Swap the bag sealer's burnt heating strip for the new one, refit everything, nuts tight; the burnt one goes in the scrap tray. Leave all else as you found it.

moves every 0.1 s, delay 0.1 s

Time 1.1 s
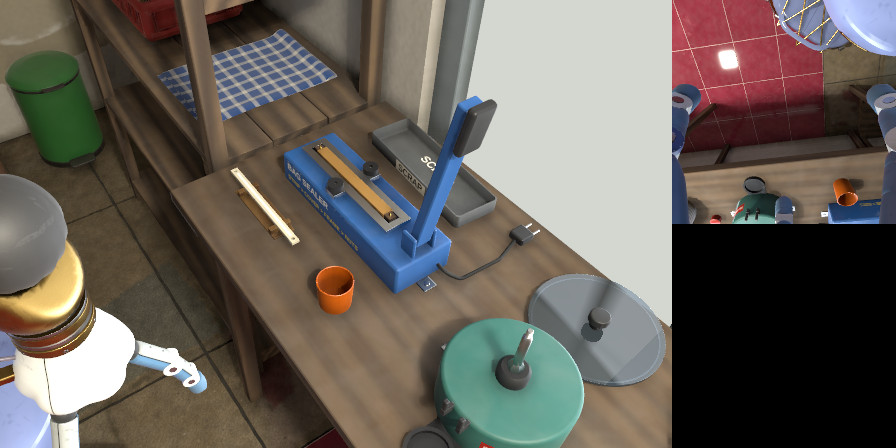C547 R449634310500600500506500600142t500418647i571541647m429541647e376538322

hold
B501501504
B505503513
B511506525
B515510537
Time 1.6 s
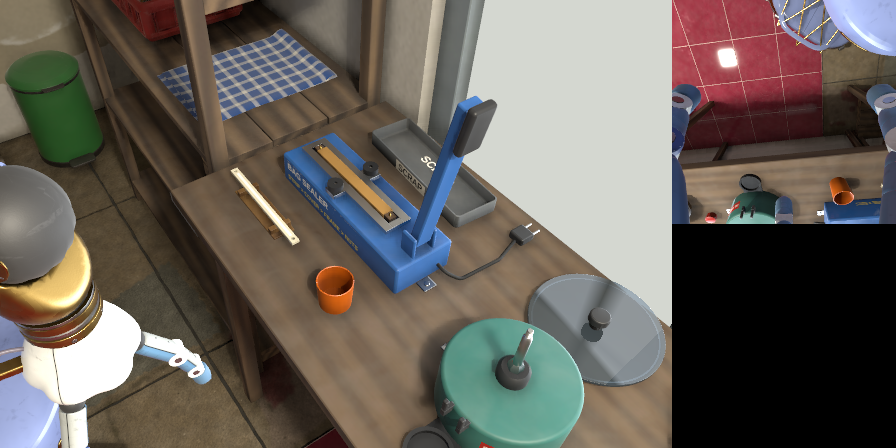C547 R451633313501600500503500600142t500418647i571541647m429541647e377538323

B519513548
B523515557
B526517565
B528519571
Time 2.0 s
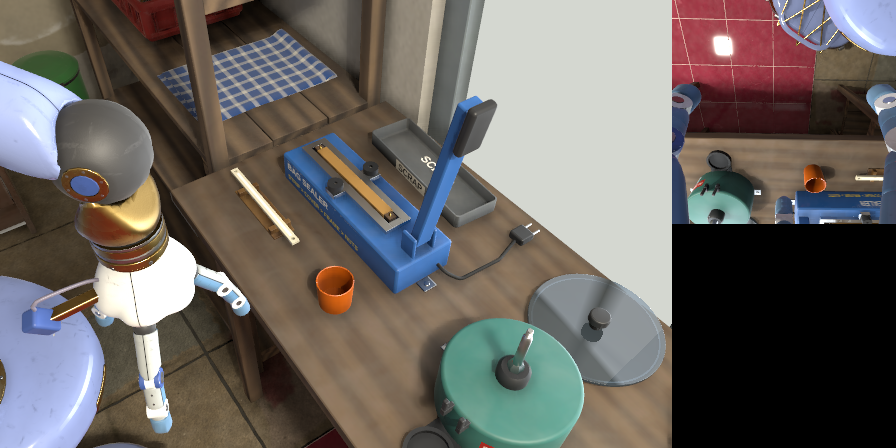C547 R460634333501600500488500599142t500418647i571541647m429541647e385538330

B529520574
B530520576
B530520575
B529519572
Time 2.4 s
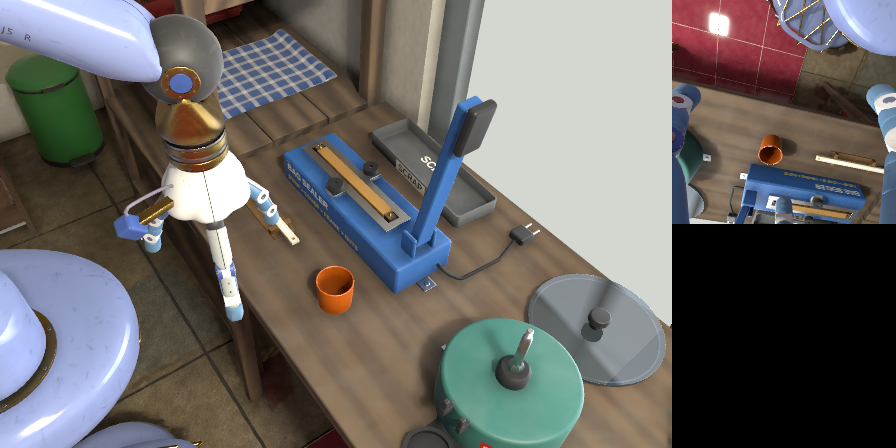C547 R468634364501600500466500594142t500418647i571541647m429541647e395538343

B526518566
B523516558
B520513548
B516510538
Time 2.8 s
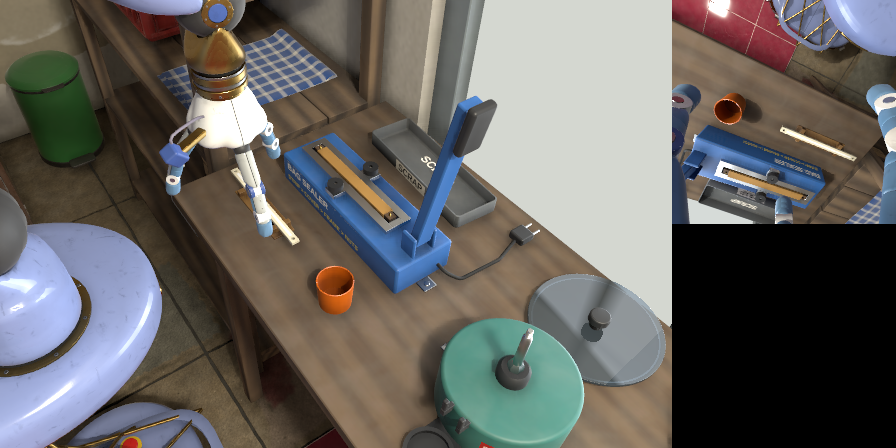C547 R469634391501600500448500586142t500418647i571541647m429541647e402538358

B510506526
B505503513
hold
hold
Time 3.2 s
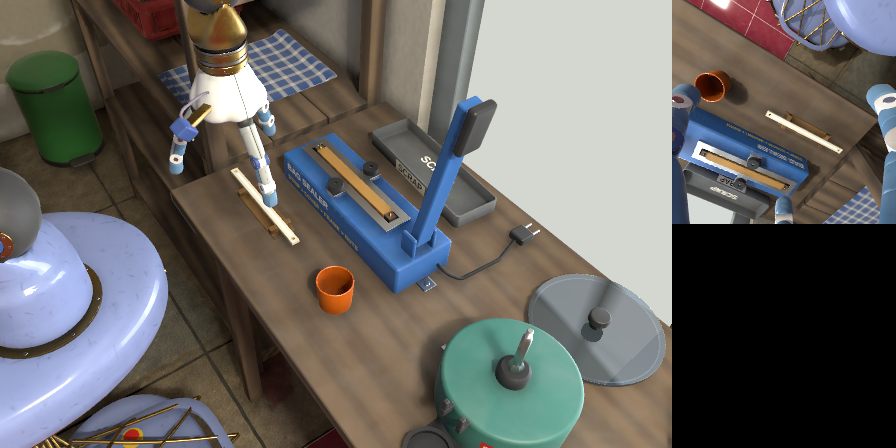C547 R469634400501600500443500582142t500418647i571541647m429541647e404538364

hold
R506504505500505500500t500503500i497499500m503499500
R512509510500512500500t500509500i493496500m507496500
R513510512500529500500t500512500i490494500m510494500
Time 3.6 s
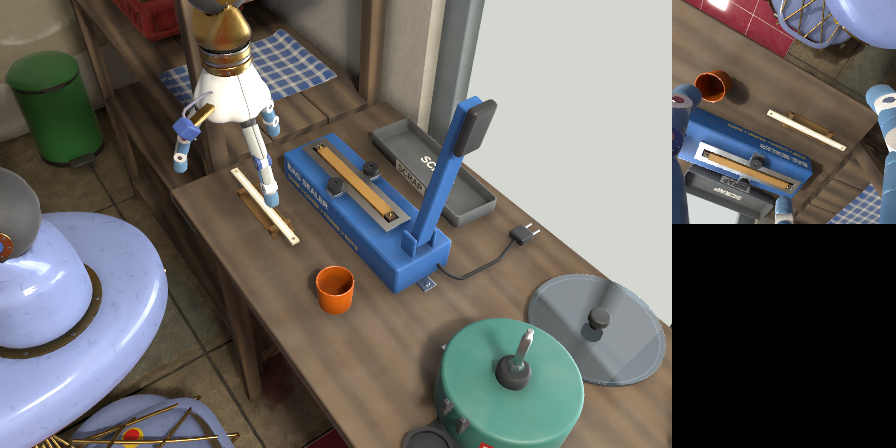C547 R470635401501600500448500585142t500420647i569540647m431540647e405538365

R512509511500545500500t500510500i491494500m509494500
R512509511500552500500t500508500i491495500m509495500
R513509512500553500500t500506500i491495500m509495500
R512509511500553500500t500505500i491495500m509495500
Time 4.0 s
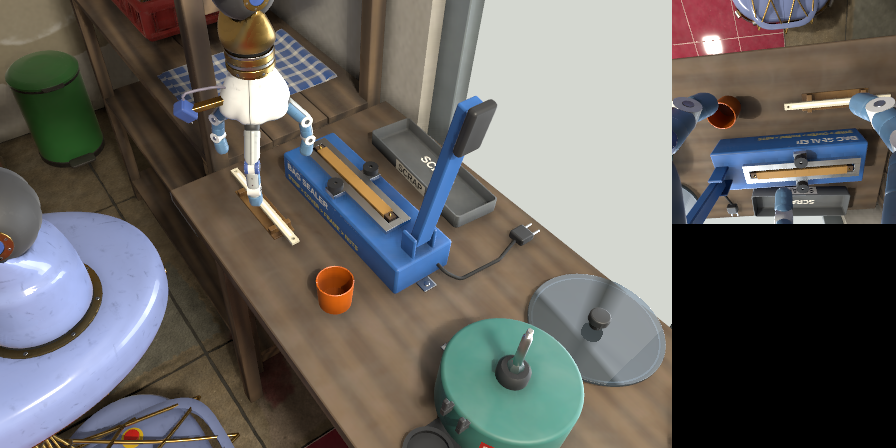C547 R476639406500600499512501599117t500433647i557533647m443533647e414539369

R512509511500553499500t500505500i491495500m509495500
R512509511500553499500t500507500i491495500m509495500
R512509511500553500500t500508500i490494500m509494500
R512509510500554500500t500508500i490494500m510494500
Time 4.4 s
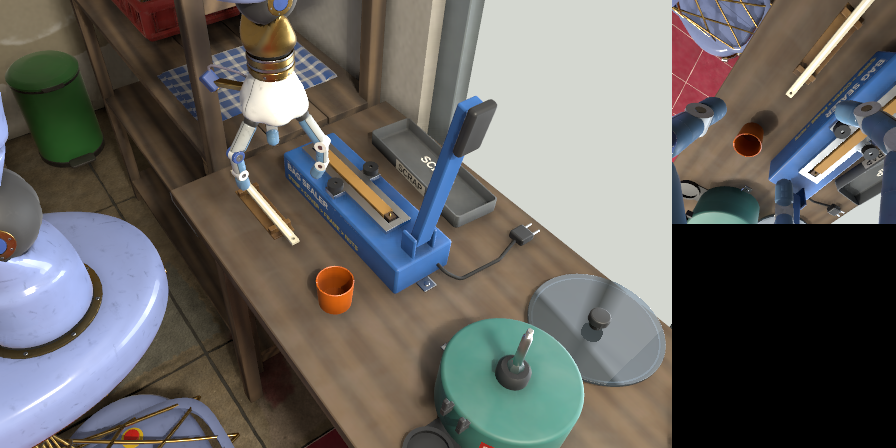C547 R481643411500600499580501560096t500440647i547527647m453527647e421540373

R512509510500553499500t500508500i490494500m510494500
R512509511500553499500t500508500i490494500m510494500
R512509511500553500500t500508500i489494500m511494500
R512509511500553500500t500509500i489494500m511494500
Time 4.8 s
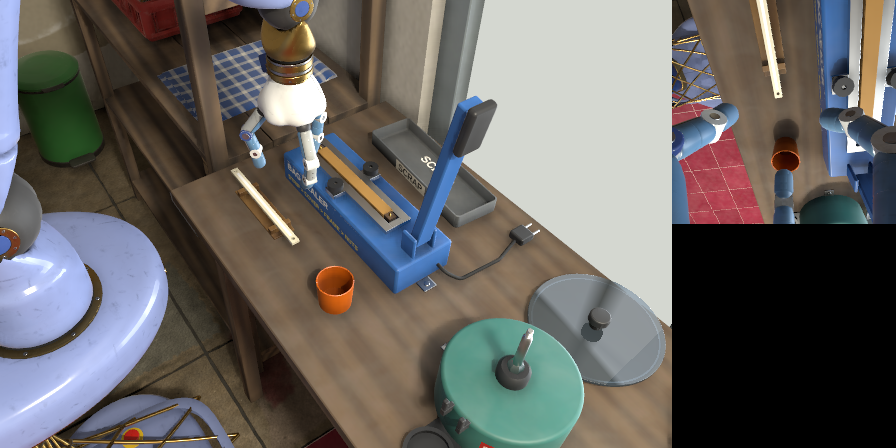C547 R487647416499600499598500482071t500450647i535520647m465520647e428543379

R512509510500553499500t500512500i495497500m505497500
R512509511500553499500t500512500i495497500m505497500
R512509511500553499500t500513500
R512509511500553500500t500505498i491495497m509495497
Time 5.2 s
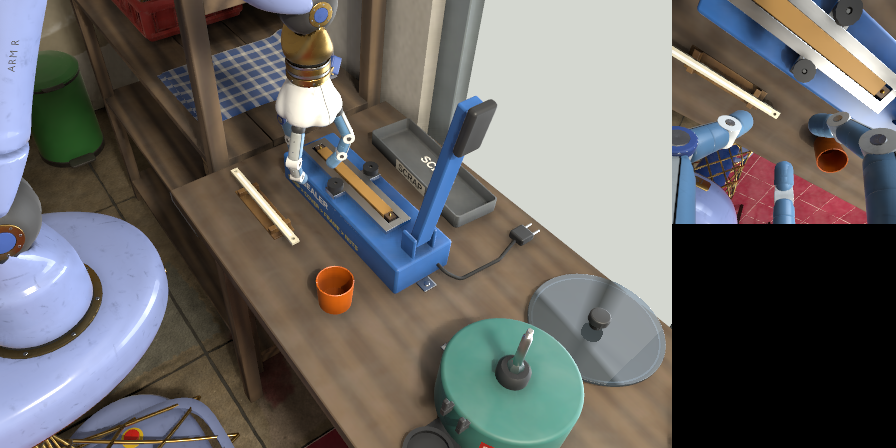C547 R492651421499600500555500416050t500464647i527516647m473516647e433546385

R512509510500553500500t500516494i478487489m523487489
R512510510499553499500t500503499i497498499m503498499
R512511510499553499500t500511497i491495496m509495496
R510512509500553500500t500495503i512507505m487507505
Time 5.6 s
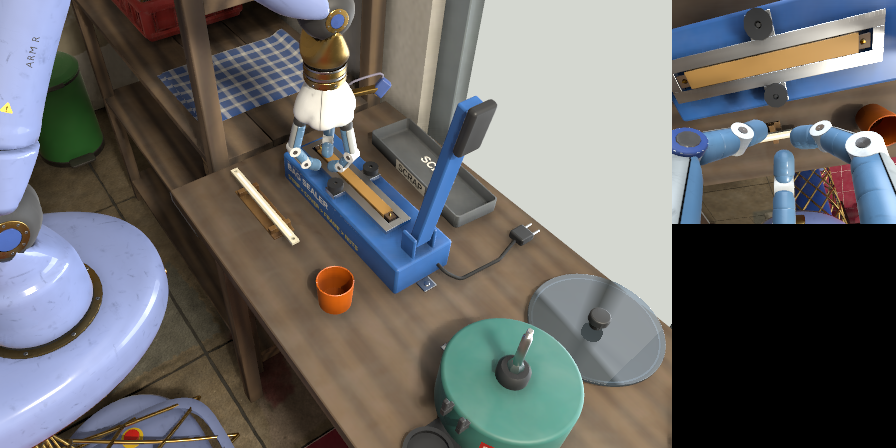C547 R497656426500600500477500403023t500475644i514508642m486508642e436550393

R508514507500553500500
R505516505499551499500m490506504
R503517502499545499500i505503502e495513526
R501515500500528500500e494512524
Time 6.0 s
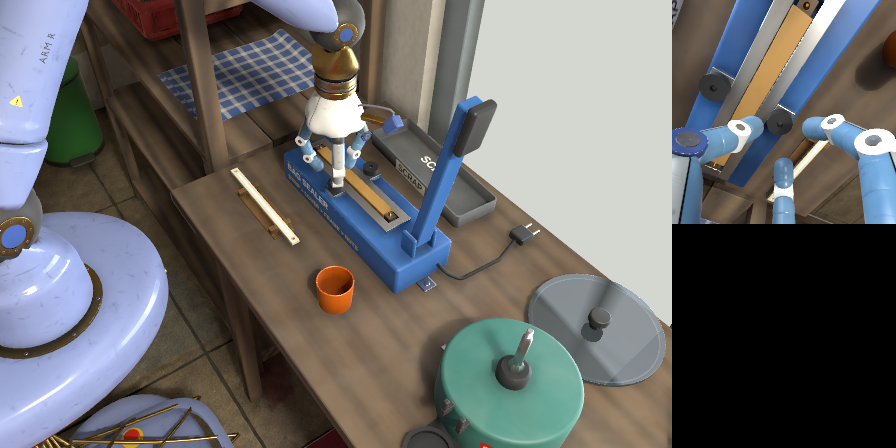C547 R501662429500600500415500447040t500471646i524514646m476514646e438555402

R500512500e497508514
R500507499500501499500
hold
hold
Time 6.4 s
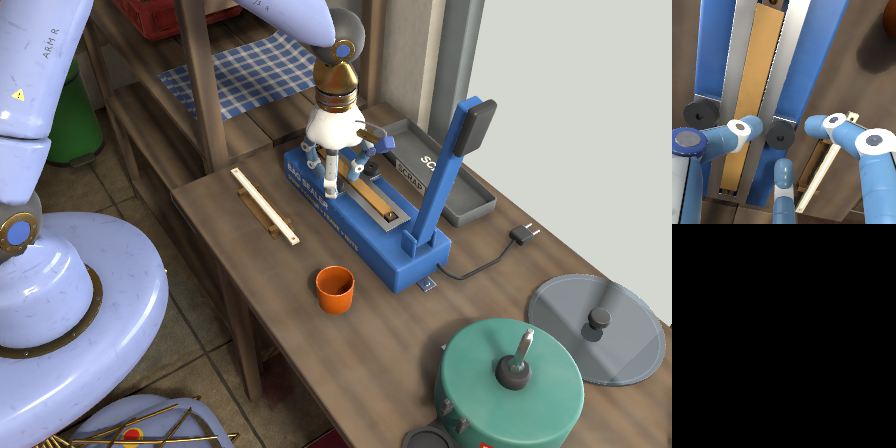C547 R501666429500600500407500462042t500471646i525514647m475514647e436559409

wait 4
R500500501
hold
hold
hold
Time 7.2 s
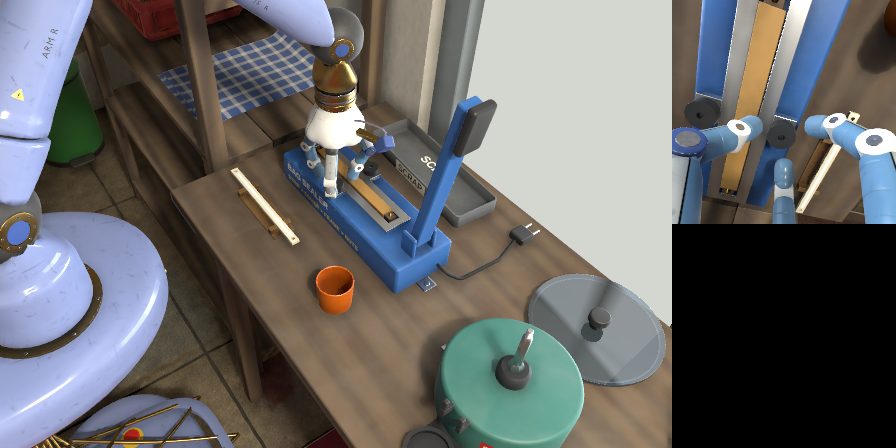C547 R501666429500600500408500462042t500471646i525514647m475514647e436559409

R500504500500500501500t500505500i495497500m505497500
R500509501t500511500i490494500m510494500e502507507
R501507501t500512500i489494500m510494500
R500502501500496500500t500507500i495497500m505497500
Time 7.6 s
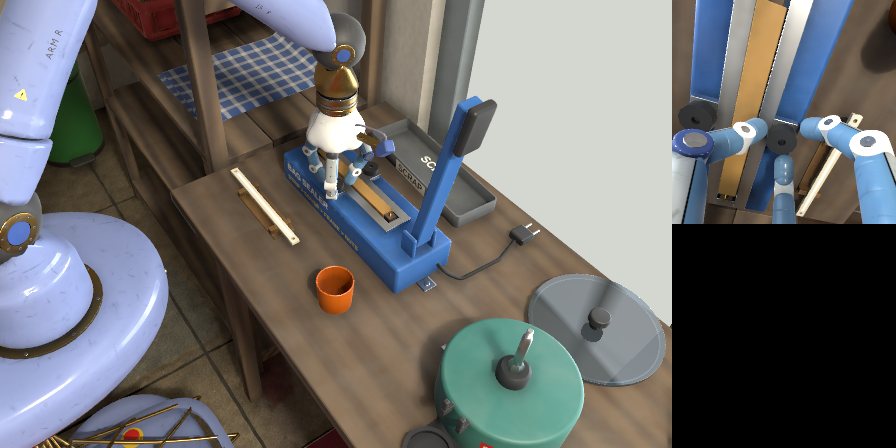C547 R501669430499600500408499462028t500478647i519511647m481511647e437561411

R500500500500475500500t500504498i494497497m505497497e502498497
R500500500501453500500t500508495i488493493m512494493
R499499500501443500500t500513492i483490489m519491489
R499498500501441500500t500513494i485488491m518494491
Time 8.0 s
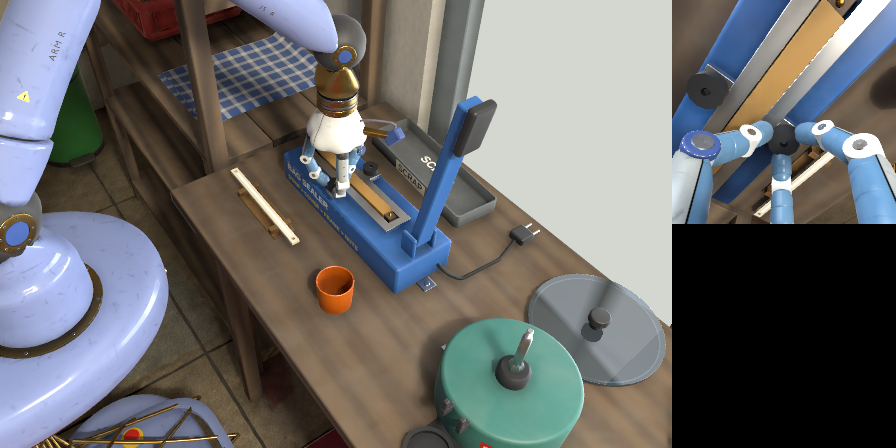C547 R501669430499600500436500423021t500481646i514511646m483506646e438560409

R500498500501441500500t500509496i490487493m516500494
R500498499501441500500t500510496i491482492m519503493
R499498499501440500500t500511495i491480491m521504492
R500498500501440500500t500509496i493482493m518506494
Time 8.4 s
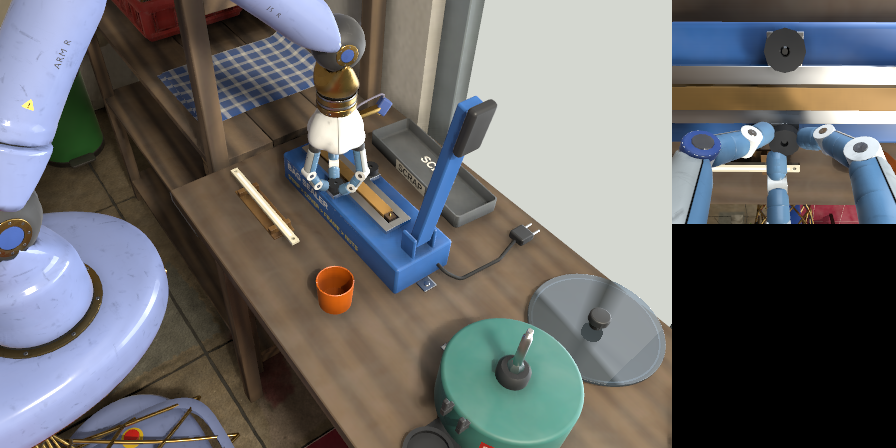C547 R501669430500600499520500402020t500482645i513513646m483503645e442558403

R500498501502441500500t500507497i494484494m514506495
R501498501502441500500t500508497i492485493m514504495
R501498502501441500500t500509496i488484491m515501494
R500498502501441500500t500510495i485484489m516499492
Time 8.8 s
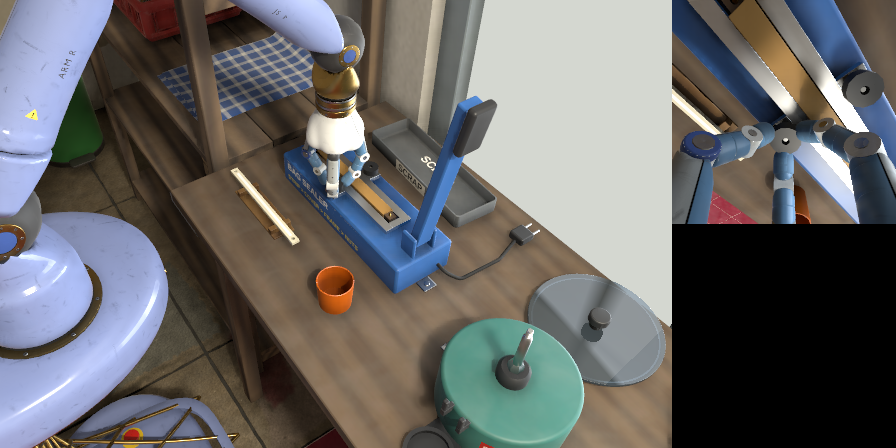C547 R501669429500600500589500455020t500482646i518510647m486508645e446557397

R500498503501441500500t500511495i484484489m517498492
R500498503501441500500t500510495
R499498503501441500500
R499498503502441500500
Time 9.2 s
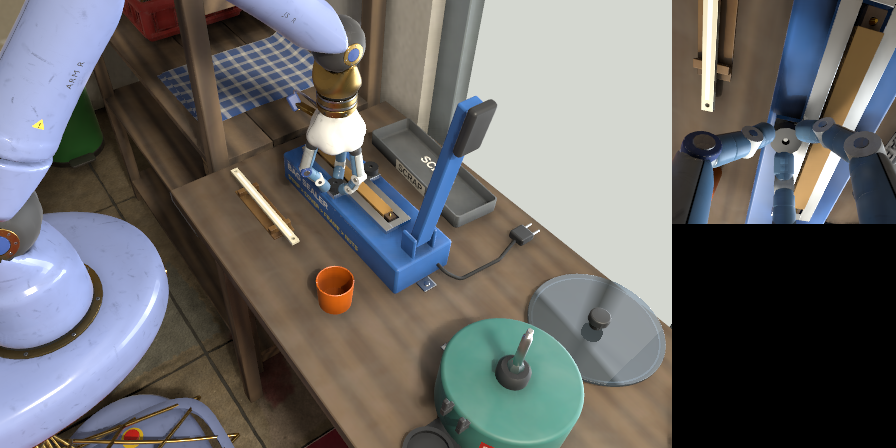C547 R501669429500600499591500541020t500483645i517510647m486508645e449557392

R498497503501441500500
R497497503501441500500
R497497503501441500500
R497497502501441500500
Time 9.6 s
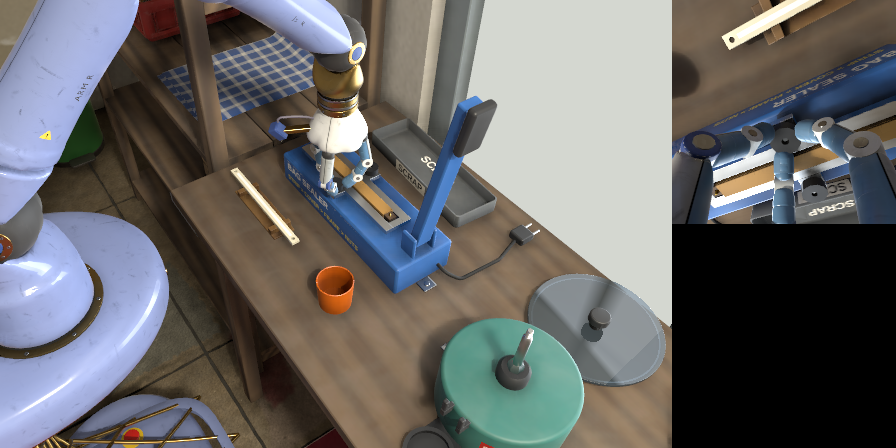C547 R502669429500600500524500597020t500482645i517509646m486508645e453558386

R497497502501441500500
R496497501501441500500
R496497501501441500500i483486489m516499493
R497497500501442500500
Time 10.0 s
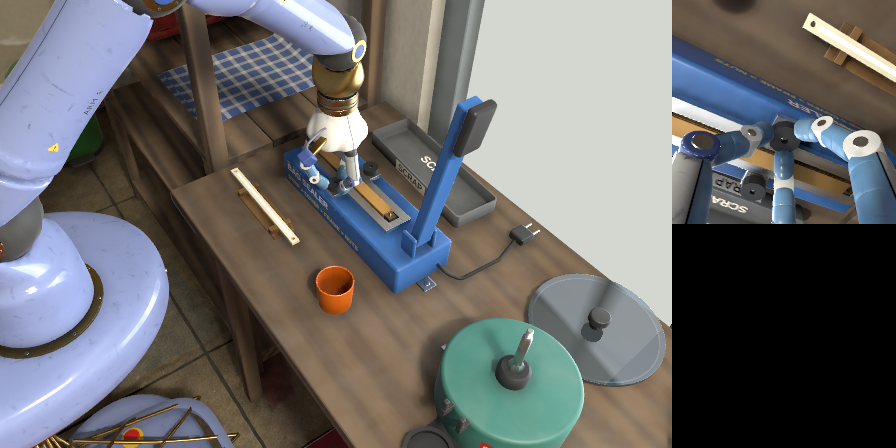C547 R502669430500600500439500579020t500482646i518508646m487508645e457559380

R497496499501442500500
R498496499501441500500
R498497499501441499500
R499496499501441499500t500512494i482488489m513498493e512510482
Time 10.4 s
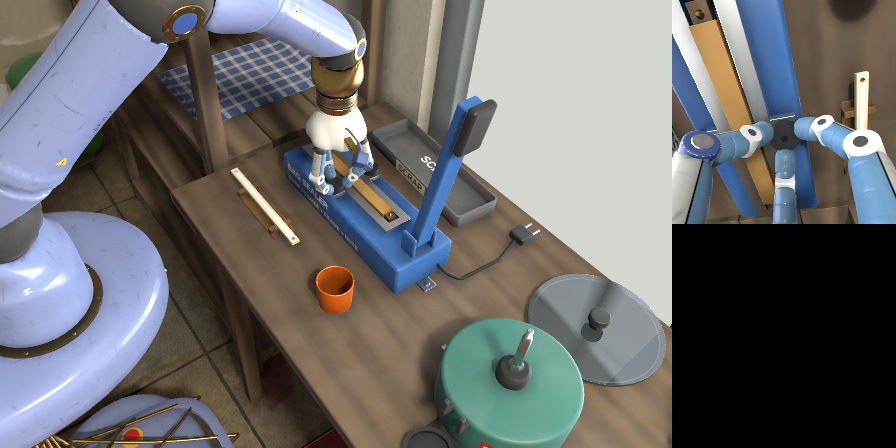C547 R501669430499600500400499501020t500481646i519508647m488509645e462562374

R500496499501442499500e513512481
R501496499501446499500e511511484
R500496500500466499500
R501497500500488500500t501510495i481487488m513496493
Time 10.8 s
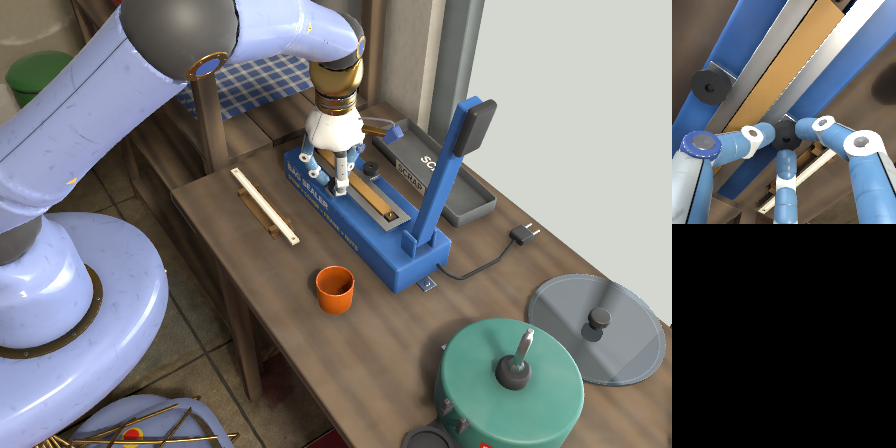C547 R501669430500600500430500428020t500483645i519509647m487510646e467567367

hold
hold
R500496500t501507497i485490491m510496495
R500495500t500502499i495496497m503499498
R501495500t500499500i501500500m499500500
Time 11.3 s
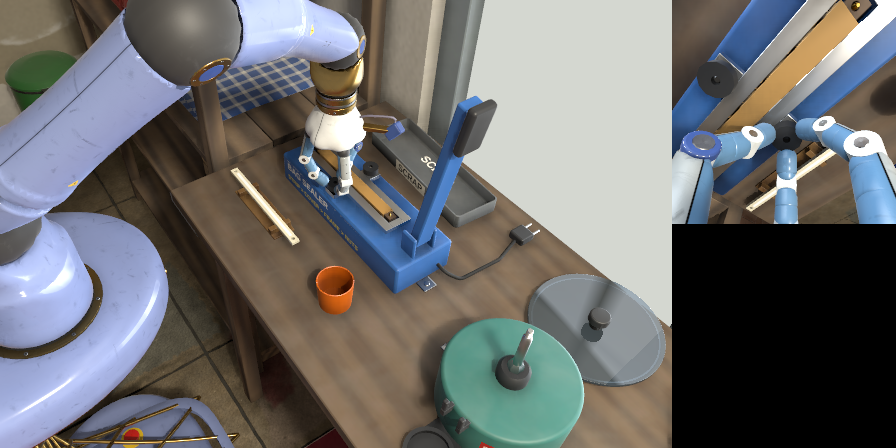C547 R501669430499600500434500425020t500483645i519509647m487510646e468567366

R500497500500505500500t500497500i501501500m498501500
R500502500499525500500t500496501i504503501m496502501
R500503498499547501500t500496501i504503501m496502501
R499502499499557501500i504503500m496502500
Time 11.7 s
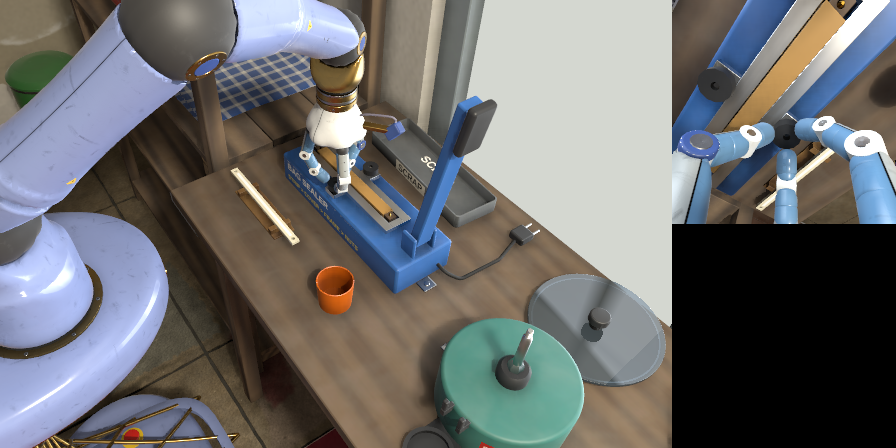C547 R501668430500600500423500437022t500482645i519509647m487511645e467566367

R500501499499559501500t500498500i503502500m496502500
R500501499499559501500t500497501i501501500m496501501
R500500499499559501500m497501501
R500500500499559500500
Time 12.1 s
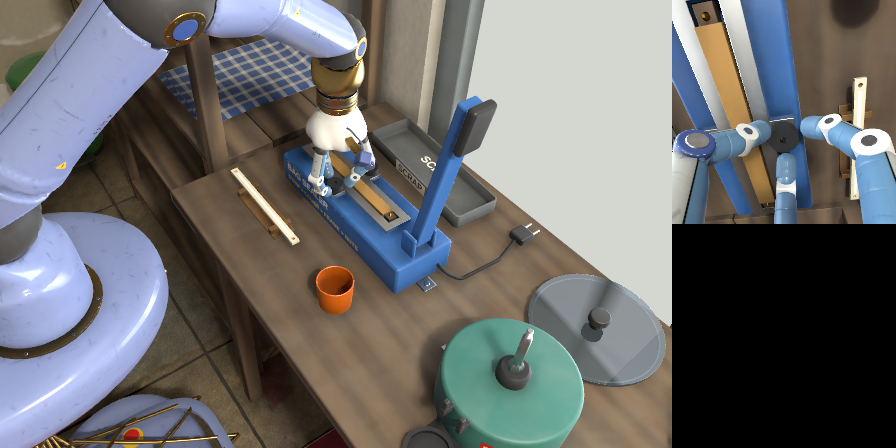C547 R501669429499600500402499520030t500478645i523512647m482513646e462562373

R500500500499559500500t500499500m498500500
R500499500499558501500t500498500i499501500
R500499500499558501500
R500500500499558501500
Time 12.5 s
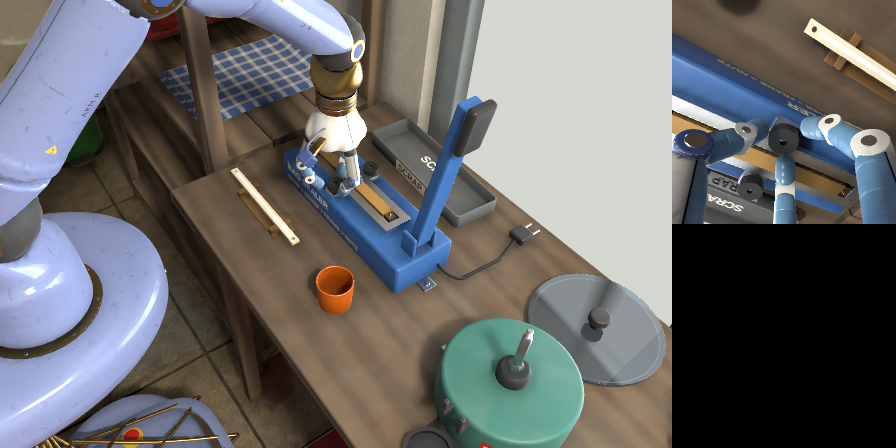C547 R501669429500600500455500589033t500476646i522512647m480513646e457559380

R499500500499559501500m499500501
R500499500499558501500
R500499500499559501500m499500500e493498511
R500500500499559500500
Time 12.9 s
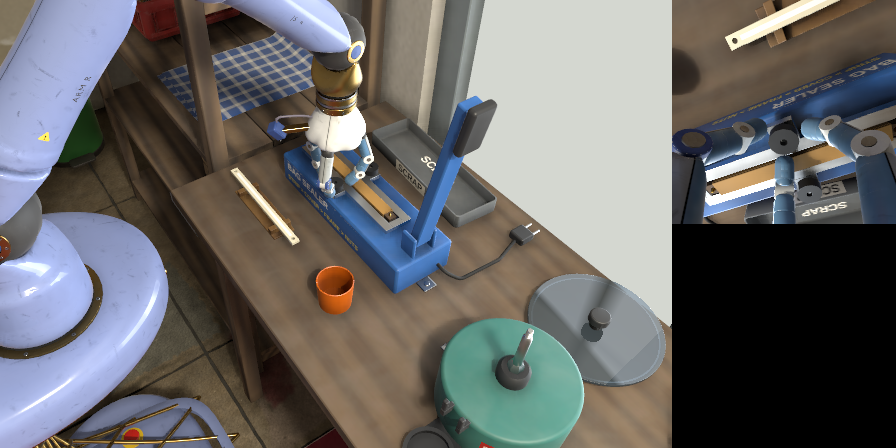C547 R501668429499600500541500591034t500475646i522513647m479513647e453557386

R500500500498558500500
R500500500499558501500
R500500500499559500500
R500500499499559500500
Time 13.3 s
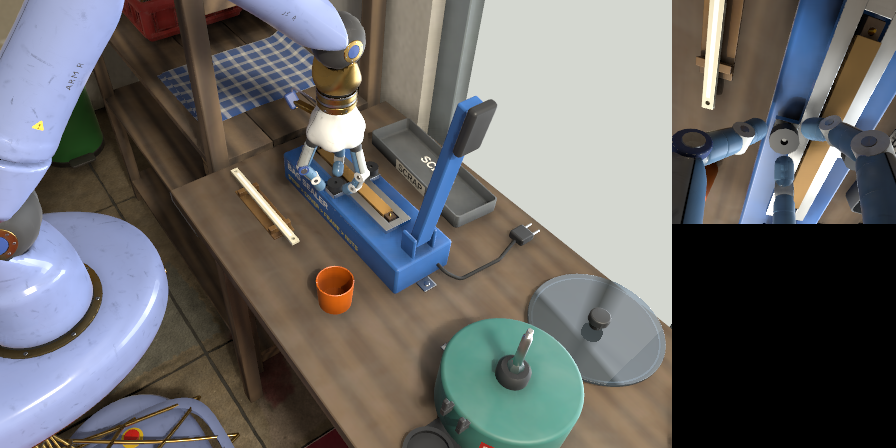C547 R501668429499600500597501525034t500475646i522513647m478513646e449557391

R499500500499558500500
R500500500499558500500
R500499500499559500500
R500499500499559500500
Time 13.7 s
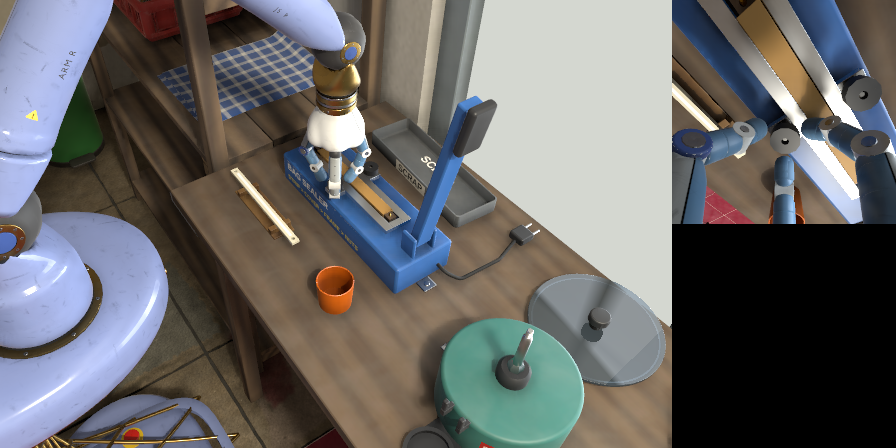C547 R501668429500600500580500440034t500475646i522513647m478513646e445557397

R500500499499558500500
R500500500499558500500e493502510
R500500500499558500500
R500500500499559500500
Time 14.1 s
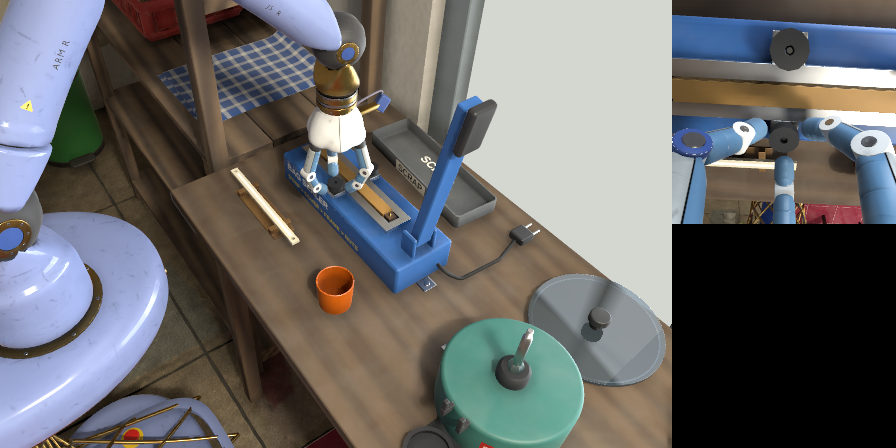C547 R501668430499600500502500400034t500475646i522513647m478513646e442558403

R500500500499559500500
R500499500499558500500
R500499499499554500500e488508520
R500500500499534500500
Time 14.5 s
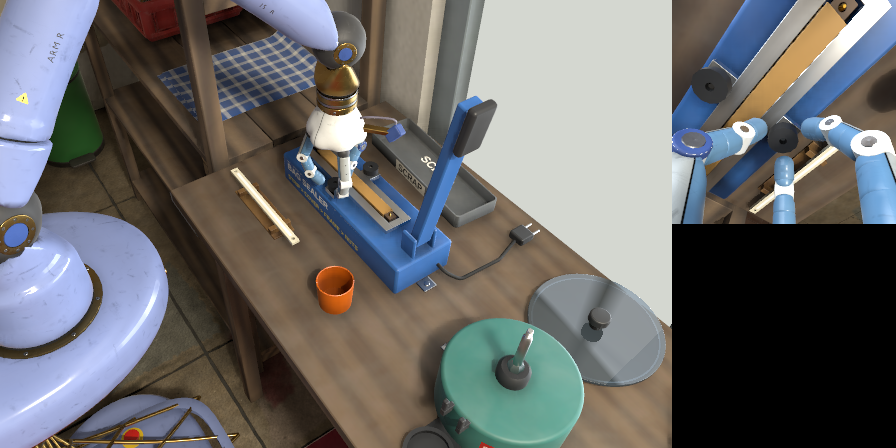C547 R501668430499600500423500436034t500475646i522513647m478513646e438560409

hold
R500500499500502500500
R500500499500500500500
R500500500t500502500i497498499m502499500
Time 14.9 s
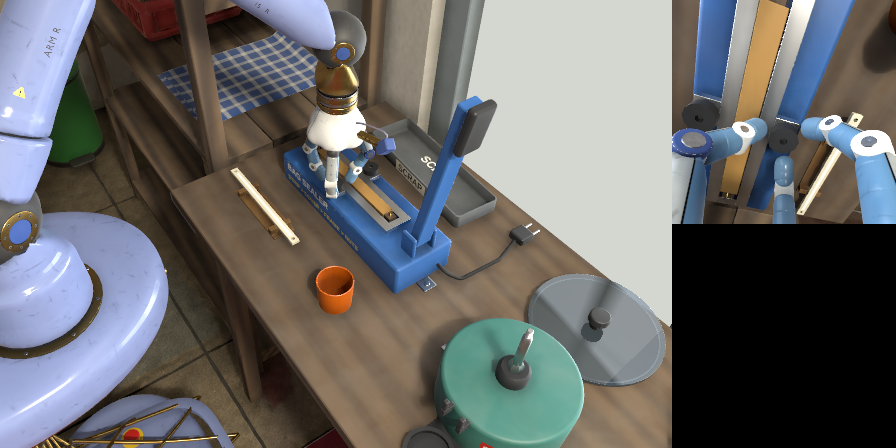C547 R501668430499600500407500462034t500475646i522513647m478513646e436561413

R500502500t500507500i492495499m507496500
R500503500t500504500i497498499m503498500e498503506
Rt500504499i494496498m505497498
R500500500500496500500t500507497i490494495m510494495
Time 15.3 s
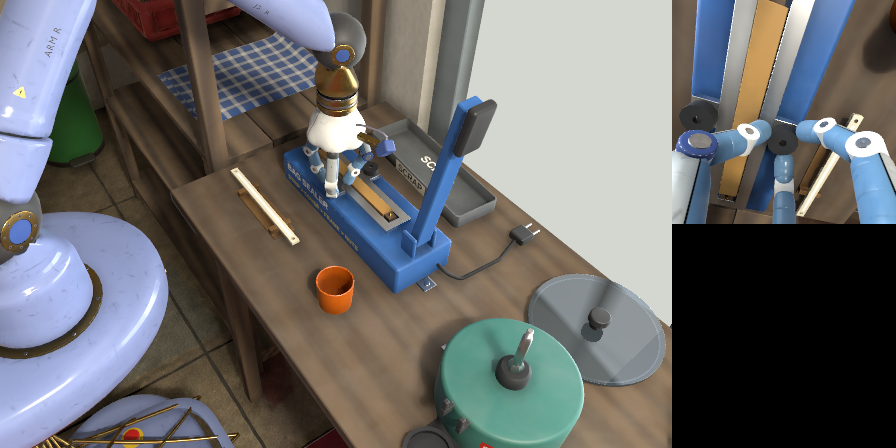C547 R501669430500600500408500462024t500480646i517510646m482511647e435562414

R500500500500475500500t500508497i489493495m511493495e501499497
R500500500501453500500
R500499500501443500500t500508497i490493495m511495495
R500499500501441500500t500509496i488492494m512494494
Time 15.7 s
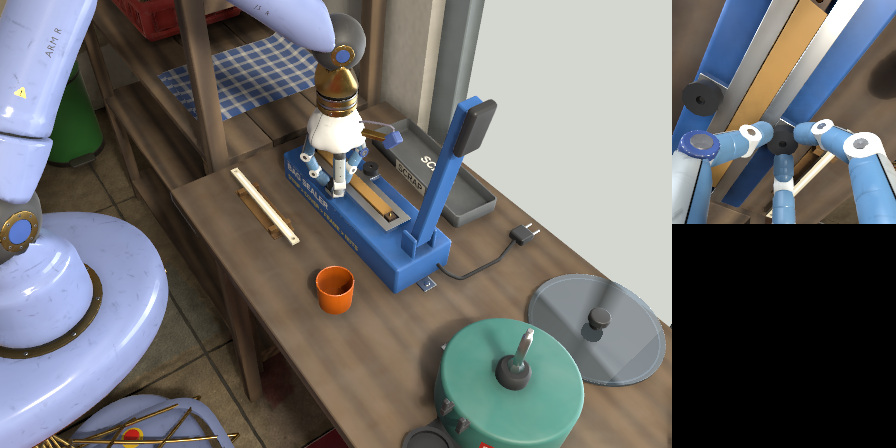C547 R501669430499600500428500431021t500481646i515509645m484509645e436561412

R499500500501441500500t500511495i487491493m513493493
R499500500501441500500m514492493
R499500500501441500500m513492493
R499500500501441500500
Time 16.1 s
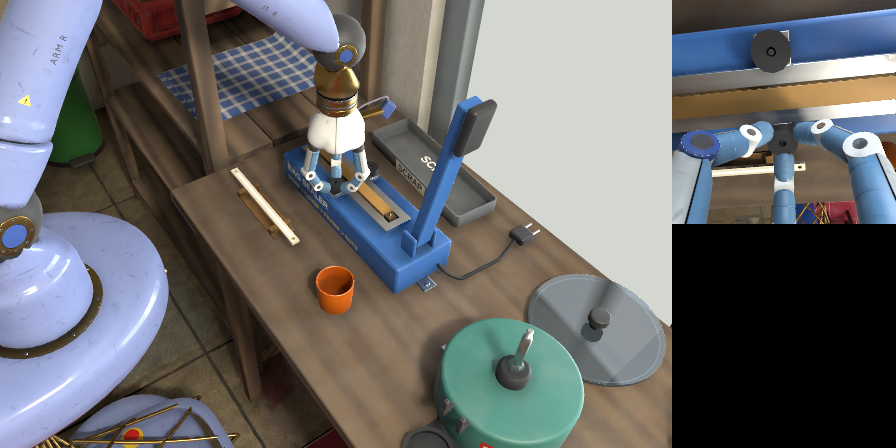C547 R501669429500600500509500400020t500481646i515509645m485509645e440559406

R499500500501441500500
R499500500501442501500
R499500500501442501500
R498500500501441500500
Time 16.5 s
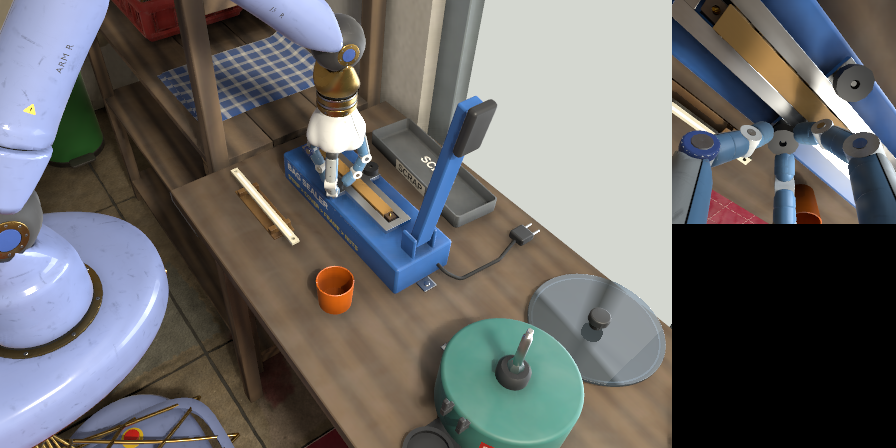C547 R501669429500600500584500445020t500481646i515509645m485509645e444558400

R498500499501441500500
R499500499501441500500
R499500499501441500500i486490492m512491493
R499500499501442500500
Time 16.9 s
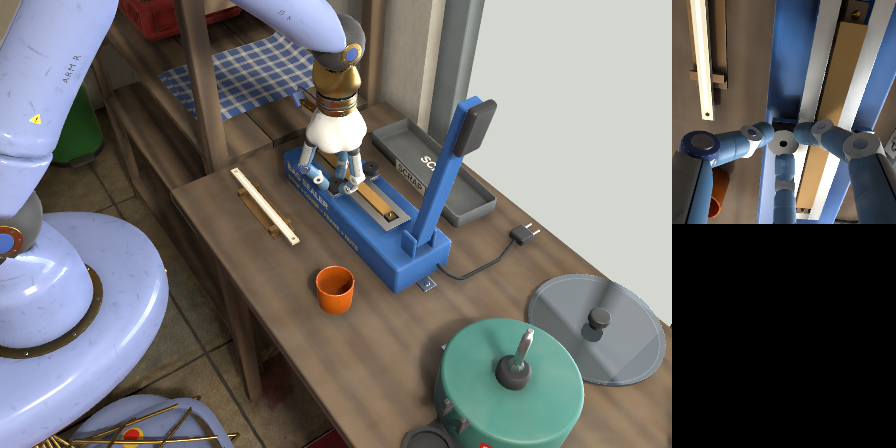C547 R501669430500600500595500532020t500482645i515509646m485510645e448557394

R499500499500442500500
R499500499500441500500
R499500499501441500500
R500500499501441500500
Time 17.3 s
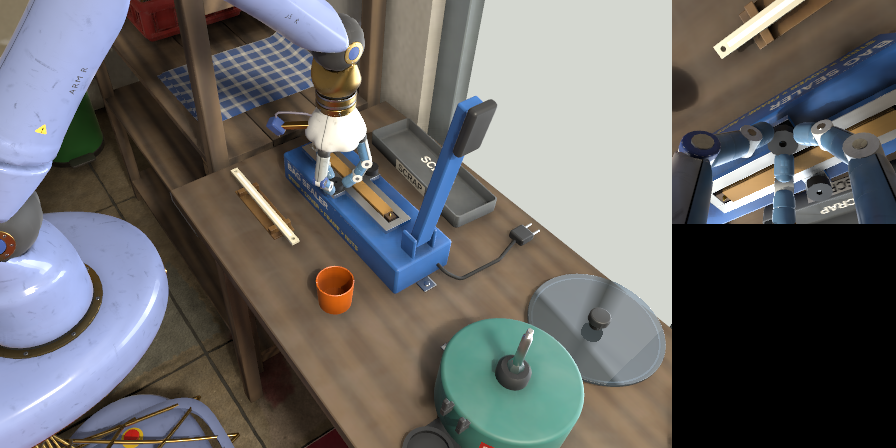C547 R501669430500600500535500594020t500482646i515509645m484509645e452557388

R500500499500442500500
R500500499501442500500
R500500499501441500500i488489492m513492493
R500500499501441499500
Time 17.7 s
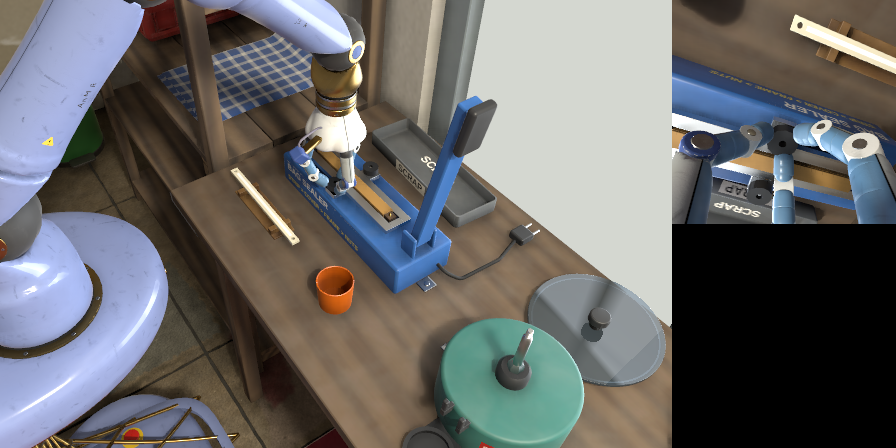C547 R501669429500600500449500586020t500481646i515509645m484509645e456558382

R500500500501442499500
R500500500501441500500
R501500500501441500500
R501500500501442499500
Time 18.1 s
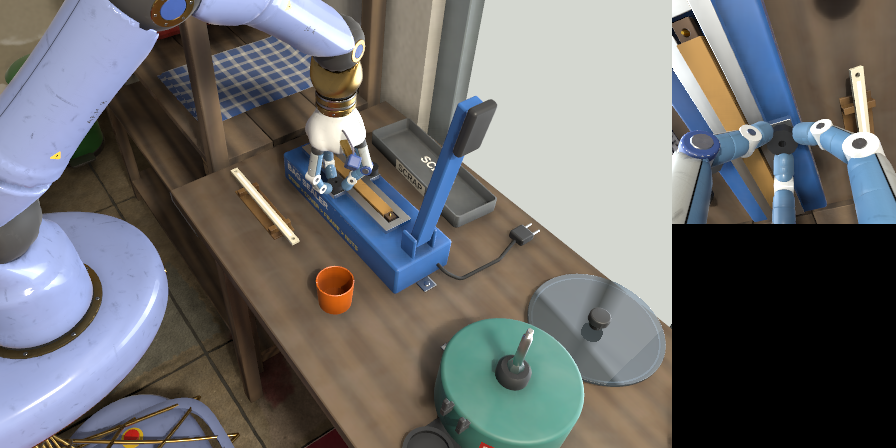C547 R501669429499600500401500513020t500481646i515508645m484509645e460561376

R500500500501441499500
R500500500501445499500
R500500500501466500500
hold
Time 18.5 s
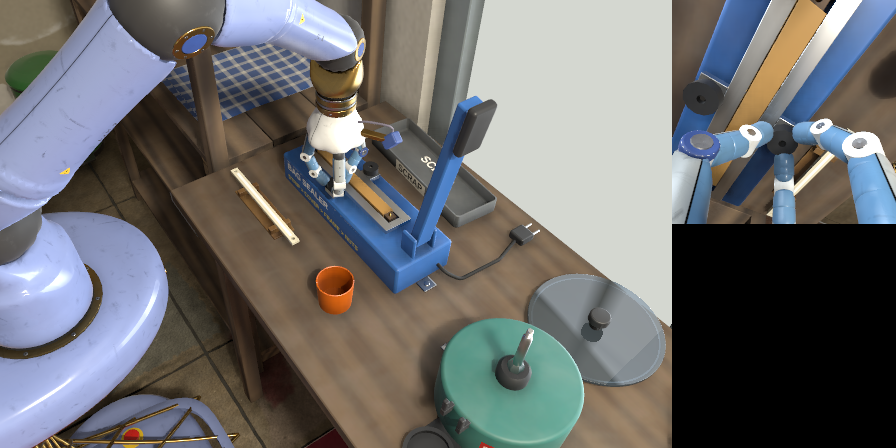C547 R501670429500600500426500432020t500481646i515508645m484509645e465564370

hold
R500500501500500500500
Rt500509496i490492494m509494495
R500498500t500503499i497497499m503498499
Rt500499500i501500500m499500500
